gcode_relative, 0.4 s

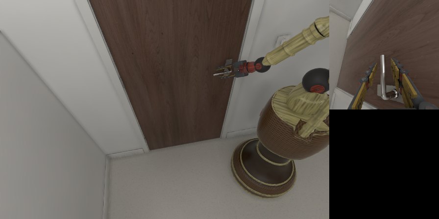R 518 39 1033, 81 -3 -59, 50 -48 72, 42. Camera 162 959 1904, 44 -43 -79, -79 -60 -11

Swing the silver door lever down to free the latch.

G91 G1 X8.3 Y-8.2 Z-12.7 A-1.5 B0.1 C-1.0 S0.3
